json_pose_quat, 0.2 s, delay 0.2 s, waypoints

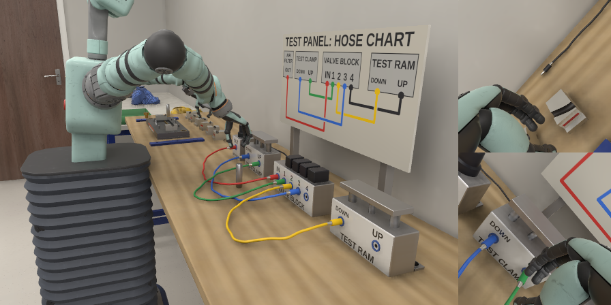R 428 -276 113, 0 0 -100, 100 0 0, 26, tips 12 20 104, 20 59 105, 5 58 105. L 468 264 109, 0 0 -100, -100 0 0, 26, tips 13 -20 105, 20 -58 105, 5 -59 105. Base. Camera 32 -1350 411, 31 91 -27, 95 -32 0
{"right": {"position": [0.428, -0.276, 0.113], "rotation": [0.002, 0.707, 0.707, -0.002], "gripper": 0.026, "thumb": [0.012, 0.020, 0.104], "index": [0.020, 0.059, 0.105], "middle": [0.005, 0.058, 0.105]}, "left": {"position": [0.468, 0.264, 0.109], "rotation": [0.001, 0.707, -0.708, -0.001], "gripper": 0.026, "thumb": [0.013, -0.020, 0.105], "index": [0.020, -0.058, 0.105], "middle": [0.005, -0.059, 0.105]}, "base": [0.000, 0.000, 0.000]}

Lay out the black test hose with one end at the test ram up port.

{"right": {"position": [0.429, -0.276, 0.113], "rotation": [-0.001, 0.706, 0.708, 0.001], "gripper": 0.027}, "left": {"position": [0.560, 0.240, 0.102], "rotation": [-0.001, 0.707, -0.708, 0.000], "gripper": 0.027, "index": [0.020, -0.059, 0.105]}}
